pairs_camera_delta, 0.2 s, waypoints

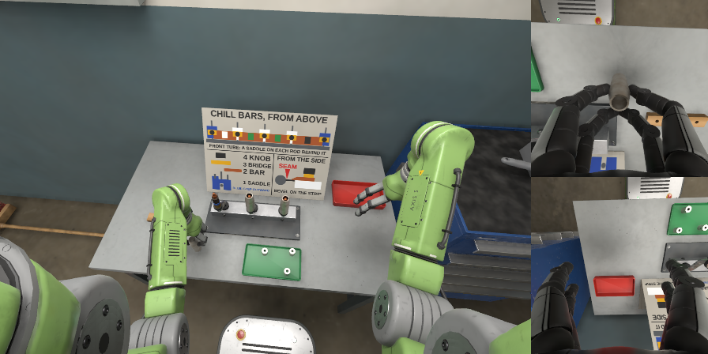R 326 85 659, 0 57 82, -100 -7 5, 126, tips 18 -74 147, 18 74 147, -18 74 147, -18 -74 147. L -240 206 826, 0 58 82, -100 -7 5, 21, tips 18 18 146, 18 -19 146, -18 -5 146, -18 4 147. Base. Head 5 55. Camera 1632, 0 -57 -82

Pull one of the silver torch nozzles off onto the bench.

R: position x=+0 y=+0 z=+0 | L: position x=+0 y=+3 z=+4 rotation rx=+0.2 ry=+0.0 rz=+0.0 grip=-15 thumb thumb_x=+0 thumb_y=-29 thumb_z=-16 index index_x=+0 index_y=+41 index_z=-25 middle middle_x=+0 middle_y=+40 middle_z=-31 ring ring_x=+0 ring_y=-41 ring_z=-33 | base forward=+0 left=+0 turn_left=+0.0 | head pan=+0.1 tilt=+0.0
